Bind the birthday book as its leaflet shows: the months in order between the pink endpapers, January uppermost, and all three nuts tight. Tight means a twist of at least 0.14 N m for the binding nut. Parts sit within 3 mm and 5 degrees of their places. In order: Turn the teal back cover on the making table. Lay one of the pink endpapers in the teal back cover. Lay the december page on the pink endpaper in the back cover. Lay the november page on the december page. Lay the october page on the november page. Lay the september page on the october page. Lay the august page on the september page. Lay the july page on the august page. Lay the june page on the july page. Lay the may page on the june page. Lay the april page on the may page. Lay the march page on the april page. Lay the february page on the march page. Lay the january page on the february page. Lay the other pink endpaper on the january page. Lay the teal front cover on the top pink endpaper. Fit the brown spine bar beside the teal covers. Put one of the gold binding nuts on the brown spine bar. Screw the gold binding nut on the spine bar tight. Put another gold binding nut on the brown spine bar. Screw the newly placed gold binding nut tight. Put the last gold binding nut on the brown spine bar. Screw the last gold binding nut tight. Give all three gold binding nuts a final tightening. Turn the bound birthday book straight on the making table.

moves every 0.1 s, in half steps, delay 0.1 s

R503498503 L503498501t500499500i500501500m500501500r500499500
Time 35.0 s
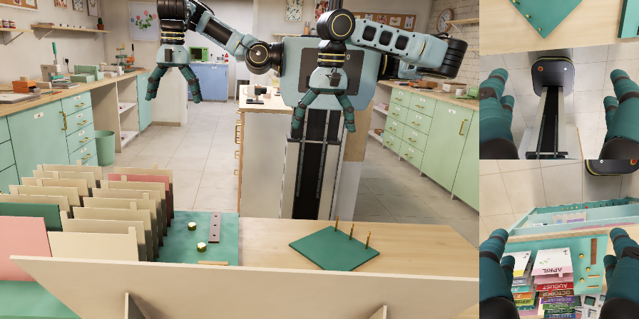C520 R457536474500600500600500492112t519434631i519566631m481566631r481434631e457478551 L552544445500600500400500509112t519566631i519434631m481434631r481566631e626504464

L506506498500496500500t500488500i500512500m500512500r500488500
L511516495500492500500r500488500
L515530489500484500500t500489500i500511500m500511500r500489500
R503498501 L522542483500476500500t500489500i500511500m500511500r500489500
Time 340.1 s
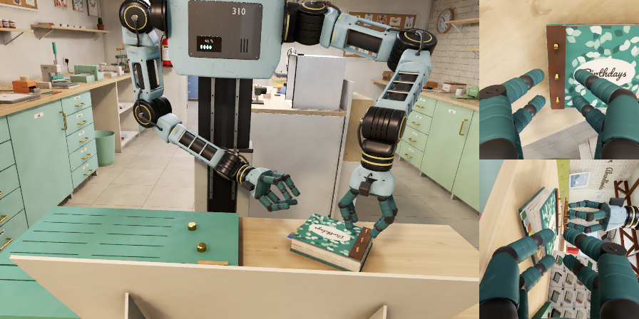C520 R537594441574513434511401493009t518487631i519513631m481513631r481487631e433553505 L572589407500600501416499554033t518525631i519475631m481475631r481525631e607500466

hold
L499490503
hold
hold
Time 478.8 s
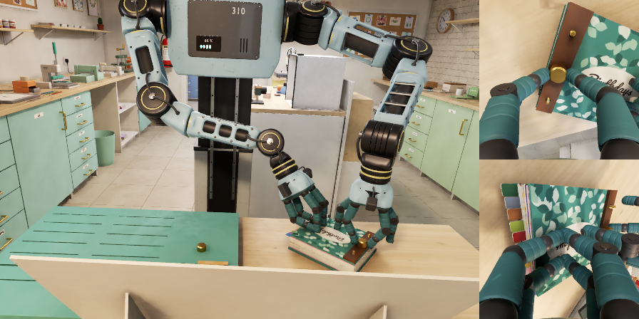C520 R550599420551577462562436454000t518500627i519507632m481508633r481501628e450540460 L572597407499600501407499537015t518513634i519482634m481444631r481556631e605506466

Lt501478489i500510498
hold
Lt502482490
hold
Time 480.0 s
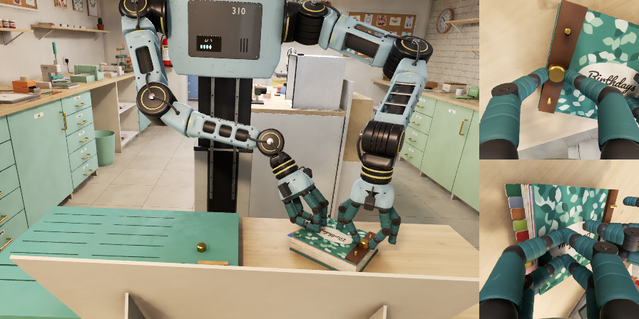C520 R550599420551577462562436454000t518500627i519507632m481508633r481501628e450540460 L573597407500600500411500546014t518511631i519481634m481444631r481556631e605505466

Lt502483494
L499502498500508500500t502483493
L499502498t502482492
Lt501482491
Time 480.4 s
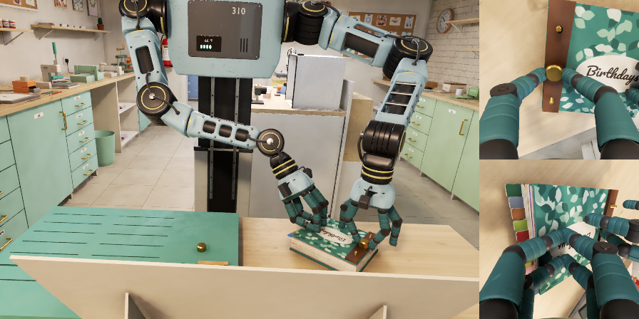C520 R550599420551577462562436454000t518500627i519507632m481508633r481501628e450540460 L574597407500600501417500555013t519509632i519479635m481444631r481556631e605505466

Lt500483491
L501502496500502500500t499483490
L503502495500510500500t498485491
L505502494501522502500t498486491
L505500494501530502500t498486491
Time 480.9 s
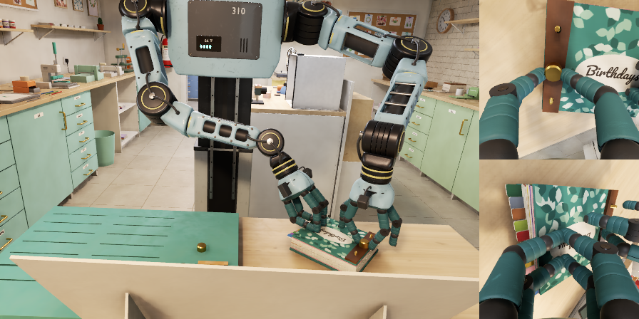C520 R550599420551577462562436454000t518500627i519507632m481508633r481501628e450540460 L573597407501600501418500557013t519508631i519479635m481444631r481556631e605505466

L505500494501532502500
L503500495500524500500t501487493
Lt503488495
Lt505489496
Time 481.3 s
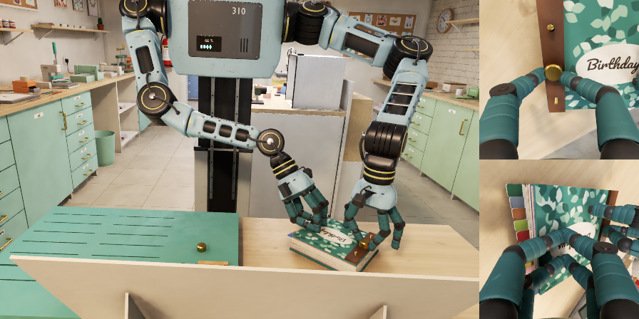C520 R550599420551577462562436454000t518500627i519507632m481508633r481501628e450540460 L574597407500600501427500569012t516507630i519479635m481444631r481556631e605505466

Lt506489497
Lt505490497
Lt503490497
Lt499491496
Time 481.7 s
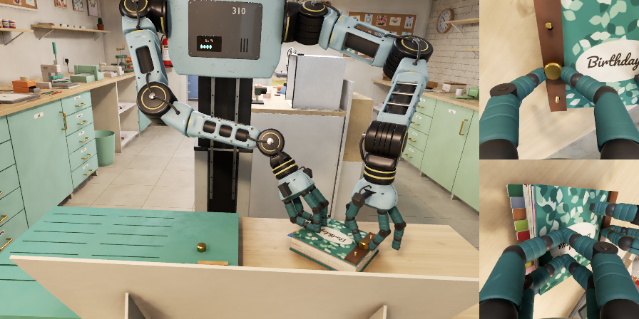C520 R550599420551577462562436454000t518500627i519507632m481508633r481501628e450540460 L575597406501600501430500572012t522507632i519479635m481444631r481556631e605505466

Lt495491495
Lt496496497i500499500
Lt500509498i500497500
Lt504508497i500496500
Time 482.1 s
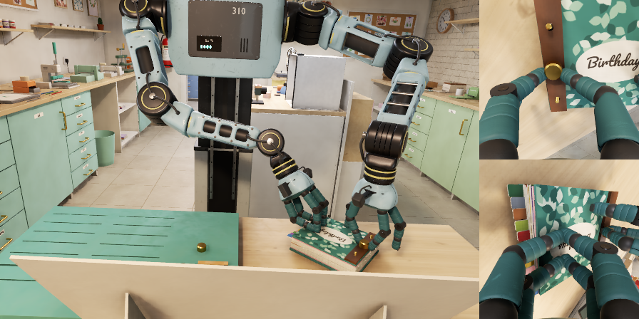C520 R550599420551577462562436454000t518500627i519507632m481508633r481501628e450540460 L575597406501600501430500571012t518508631i519479635m481444631r481556631e605505466

Lt505509498i500496500
Lt504510501i500499500
Lt500505503i500501499
Lt497501502i500500498
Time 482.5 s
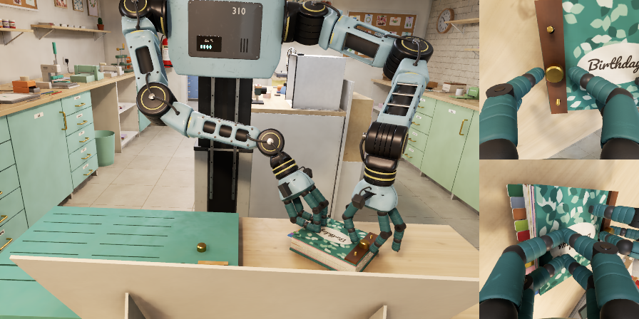C520 R550599420551577462562436454000t518500627i519507632m481508633r481501628e449540460 L574597406500600501430500571028t523519629i519475635m481444631r481556631e604505465

Lt496498501i500499498
Lt497499500i500499498
Li500500498
Lt499500500i500501498
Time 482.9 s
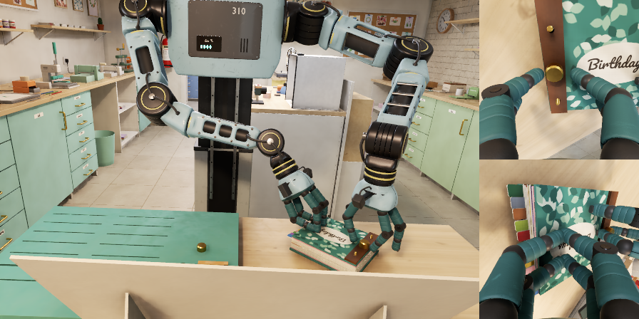C520 R550599420551577462562436454000t518500627i519507632m481508633r481501628e449540460 L575597406500600501430500571028t519520631i519475632m481444631r481556631e605505466

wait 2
L498498501500496500500
L498498501500488500500
L498498501500480500500
L496498499500474500500
L496498499500468500500
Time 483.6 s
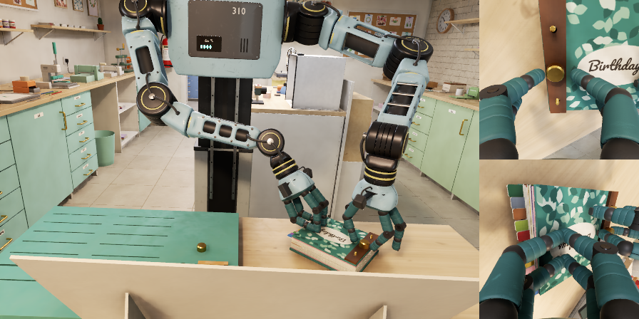C520 R550599420551577462562436454000t518500627i519507632m481508633r481501628e449540460 L574597406500600501426500567028t519520631i519476631m481444631r481556631e604505466

L494498500500462500500
L494498502500462500500
L494498502500466500500
L495498504500472500500
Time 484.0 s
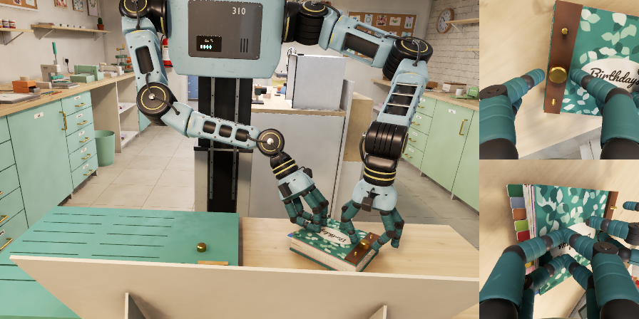C520 R550599420551577462562436454000t518500627i519507632m481508633r481501628e449540460 L574597405500600501414499552028t519520631i519476631m481444631r481556631e604506465

L495498504500480500500
L497498503500486500500
hold
hold
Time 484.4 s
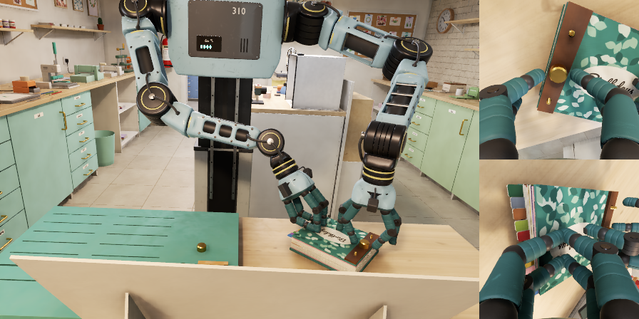C520 R550599420551577462562436454000t518500627i519507632m481508633r481501628e449540460 L573597406500600501408499539028t519520631i519476631m481444631r481556631e604506466

hold
hold
Lt500491500i500506502
hold
Li500506501
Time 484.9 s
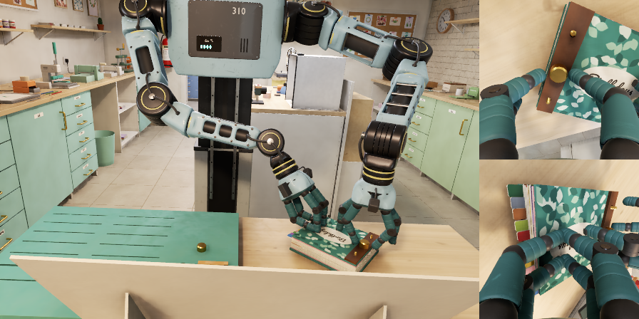C520 R550599420551577462562436454000t518500627i519507632m481508633r481501628e449540460 L573597406500600501408499538021t519516632i519478632m481444631r481556631e604506466

Lt500493499i500508500
Lt499491497i500509499
Lt499489496i500510499
Lt499487495i500511498
Lt500485493
Lt500484492
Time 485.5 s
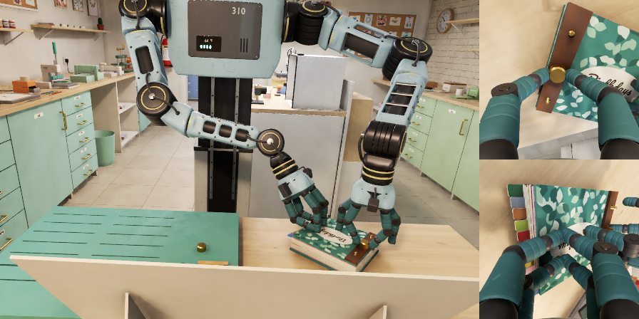C520 R550599420551577462562436454000t518500627i519507632m481508633r481501628e450540460 L573597406500600501408499538014t518513632i519483634m481444631r481556631e604506466

Lt501483491
Lt501483491
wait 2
L504500499500512500500
L506500498500522500500
L508500498500532500500e500492494
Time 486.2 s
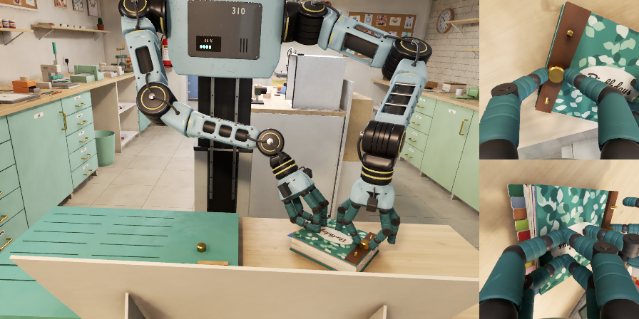C520 R550599420551577462562436454000t518500627i519507632m481508633r481501628e450540460 L573597406500600501408500540013t519511631i519482634m481444631r481556631e604506466

L508500498500532500500
L506500498500524500500
hold
hold
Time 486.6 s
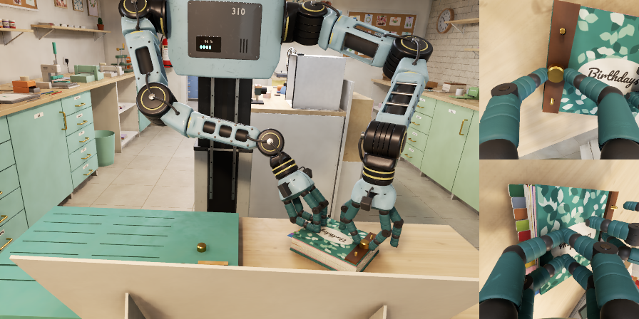C520 R550599420551577462562436454000t518500627i519507632m481508633r481501628e450540460 L574597406501600501416500555013t519511631i519482634m481444631r481556631e604505465

hold
hold
L503498497500512500500
L503498497500524500500
